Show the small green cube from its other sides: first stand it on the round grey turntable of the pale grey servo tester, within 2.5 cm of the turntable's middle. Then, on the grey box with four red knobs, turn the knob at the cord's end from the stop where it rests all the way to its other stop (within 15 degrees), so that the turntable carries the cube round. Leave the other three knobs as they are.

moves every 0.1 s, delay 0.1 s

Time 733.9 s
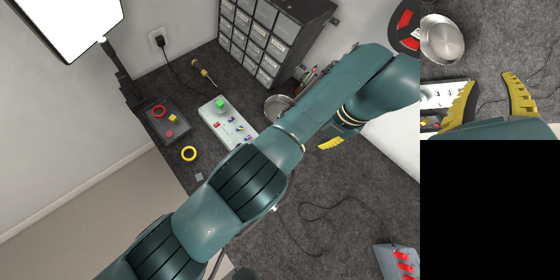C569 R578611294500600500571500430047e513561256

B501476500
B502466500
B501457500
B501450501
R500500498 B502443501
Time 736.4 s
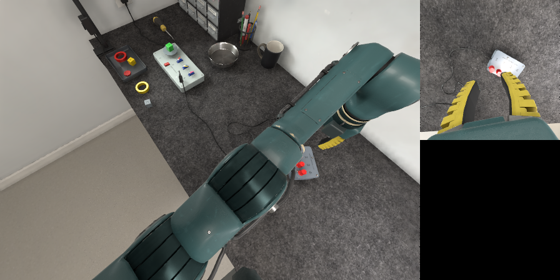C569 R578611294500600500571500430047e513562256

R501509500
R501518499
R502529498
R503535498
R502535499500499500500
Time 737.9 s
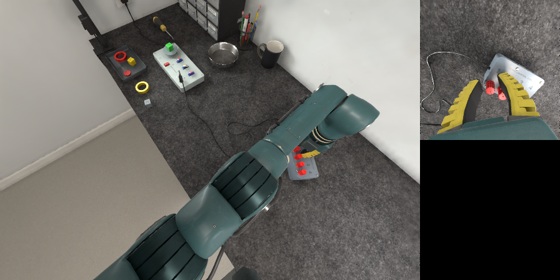C569 R579636293500600500572500430035e514571256

hold
hold
hold
hold
hold
R500501500500500500496
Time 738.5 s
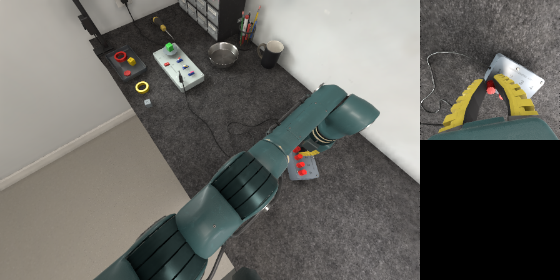C569 R579636293500600500572500430015e514571256

R500501500500500500505
hold
hold
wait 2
R499501501500487500504
R498501501500474500500e499506499
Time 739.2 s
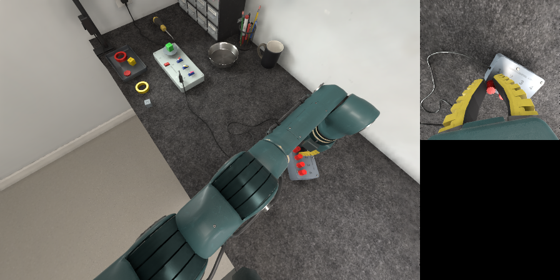C569 R579636293500600500573500432015e514571256

R498501501500470500500
R498501501500469501500
R498501501500469501500
R498501500500469500500
R498501500500469500500
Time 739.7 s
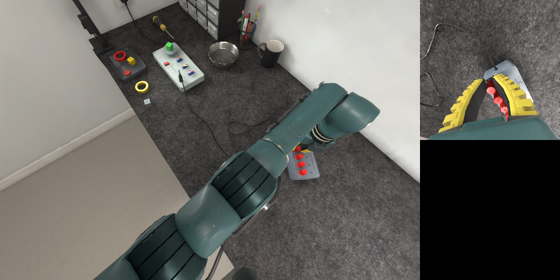C569 R578635294500600500598500482015e513571256

R497501500500469500500
R497501500500469500500
R498501500500469500500
R498501499500469500500
R498501499500469500500
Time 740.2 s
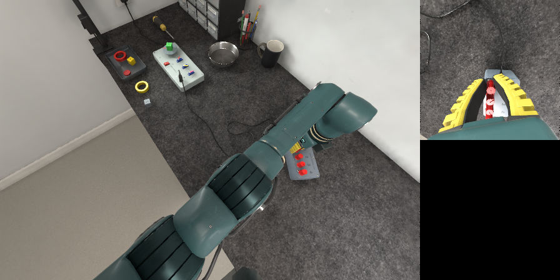C569 R577635294500600500592500539015e512573256

R498501499500470500500
R498501499500472500500
R499501499500482500500
R499501500500493500515
hold
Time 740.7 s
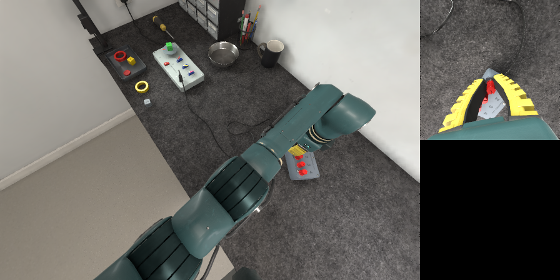C569 R576635293500600500566500575015e511575255

hold
hold
R501499500500503500500
R501500500500516500500
R502500500500529500500
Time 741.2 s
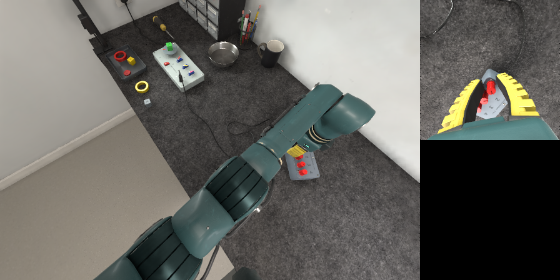C569 R576635293500600500569500573028e511575255

R502500500500535500500
R503499500500536500500
R502500500500536500500
R502500500500536500500
R502500500500536500500
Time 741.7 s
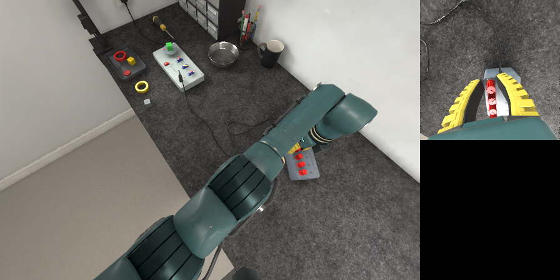C569 R577635293500600500599500516028e512574256

R503499500500535500500
R502500500500535500500
R502500500501536500500
R502500500500536500500
R502500500500533500500
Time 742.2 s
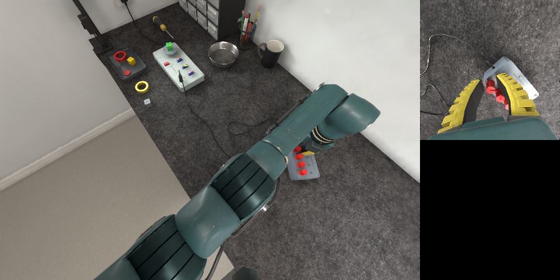C569 R578635293500600500587500451028e513573256

R501500501500521500500
R500501500
R500500500500501500500
R501499500500500500481
R500500500
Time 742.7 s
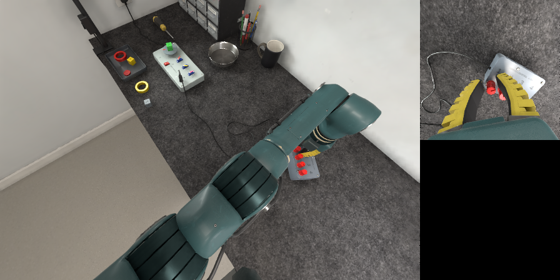C569 R579635293500600500572500430028e514572256

hold
hold
hold
hold
hold
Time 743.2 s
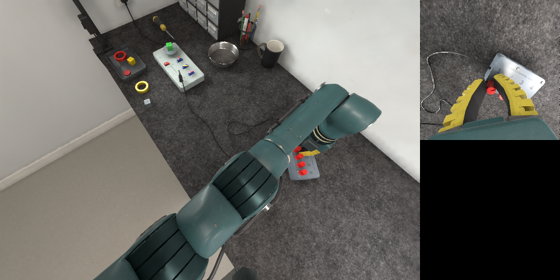C569 R579635293500600500572500430015e514571256

hold
R500500500500498500500
R500500501500487500496
R499500501500475500504
R498500501500470500500
R498500501500469500500
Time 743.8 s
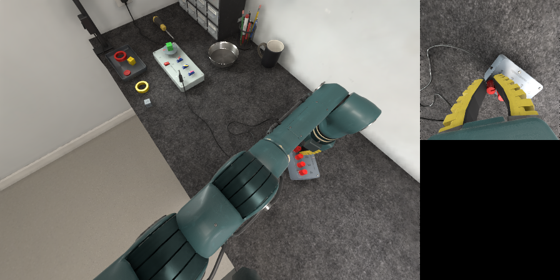C569 R579635293500600500584500445014e514571257

R498500501500469500500
R498500501501470500500
R498500500501470500500
R498500500500469500500
R498500500500469500500
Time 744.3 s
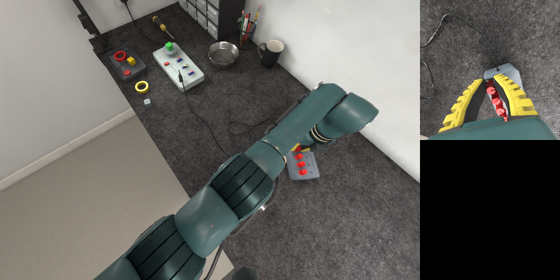C569 R577635294500600500600500500014e513574256

R498500500500470500500
R498500499500470500500
R498500499500469500500
R498500499500469500500
R499500499500471500500
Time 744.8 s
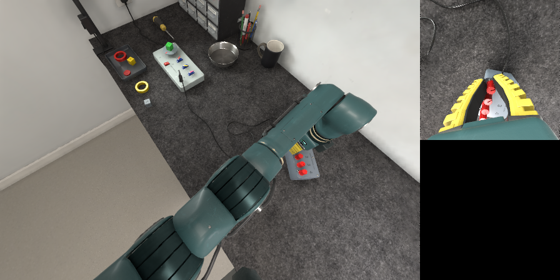C569 R576635293500600500584500555014e512575255

R499500499500482500500
hold
hold
R500500500500500500515
hold
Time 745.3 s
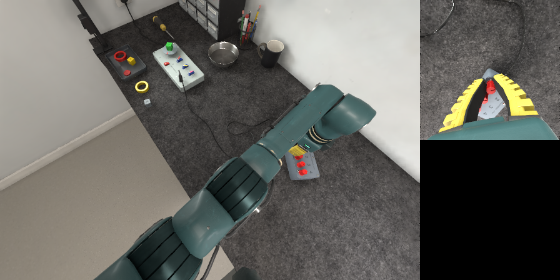C569 R576635293500600500566500575014e511576255

hold
hold
R500501500500503500500
R501501500500515500500
R502500500500528500500
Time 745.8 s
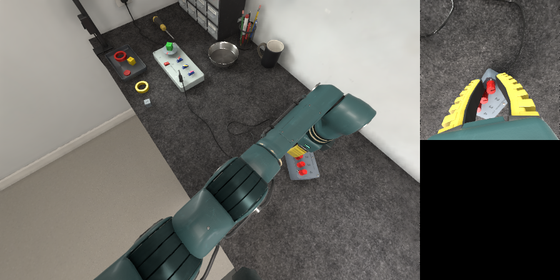C569 R576635293500600500567500574028e511576255

R502499500500534500500
R502500500500534500500
R502500500500534500500
R503500500500535500500
R502500500500535500500
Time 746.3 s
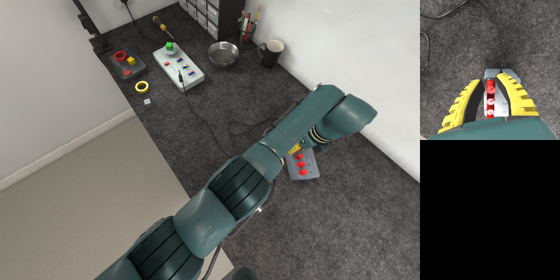C569 R577635293500600500597500525028e512575255

R502499501500535500500
R502500501500535500500
R502500500500535500500
R502500500500534500500
R502500500500532500500
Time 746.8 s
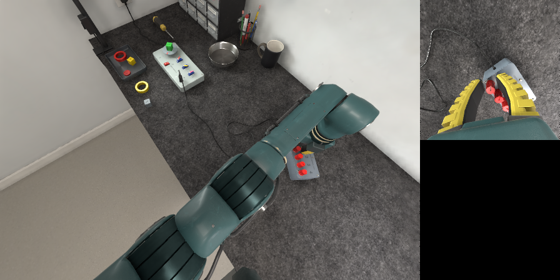C569 R578635293500600500592500460028e513574256

R502500500500520500500
R501500500500507500500
hold
R499499500500500500482
hold
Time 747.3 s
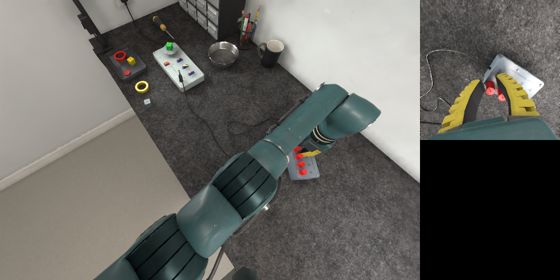C569 R579635293500600500575500434028e514572256

R500500500
hold
R500501500500500500495
hold
R500501500500498500496
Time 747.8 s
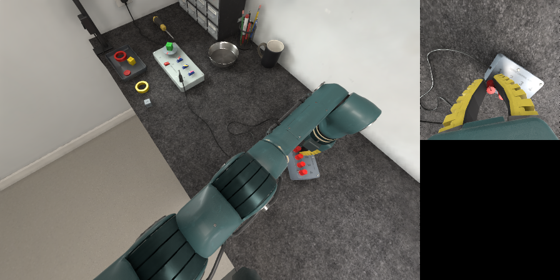C569 R579635293500600500575500434015e514572256

R500501501500488500500
R499501501500477500500
R499501501500471500500
R498501501500470500500
R498501501500471500500
